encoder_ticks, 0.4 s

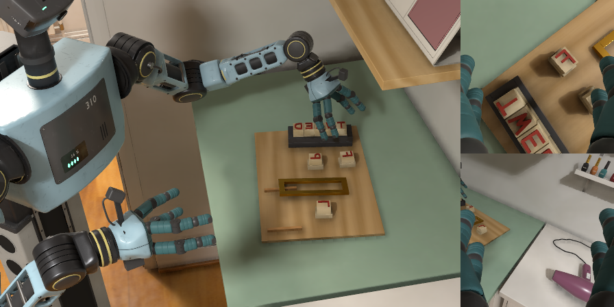R joints 12 33 9 131 -90 61 -131, 465 -136 361, 53 85 -7, 83 -49 28, 112, tips 19 -66 131, 19 66 131, -19 66 131, -19 -66 131. L joints -8 45 36 96 61 -80 62, 459 549 105, 58 -8 -81, -14 -99 -1, 112, tips 19 66 131, 19 -66 131, -19 -66 131, -19 66 131. Torso joints 705. Base. Camera 996 -805 1141, -43 66 -61, 87 49 -8
2187,2427,2150,3543,1019,2740,560,112,19,-66,131,19,66,131,-19,66,131,-19,-66,131,1961,2557,2459,3143,2736,1133,2755,112,19,66,131,19,-66,131,-19,-66,131,-19,66,131,705,0,0,2048

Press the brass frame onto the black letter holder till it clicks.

2187,2428,2150,3544,1020,2740,561,112,19,-66,131,19,66,131,-19,66,131,-19,-66,131,2172,2702,2173,2981,2914,965,2351,112,19,66,131,19,-66,131,-19,-66,131,-19,66,131,705,0,0,2048
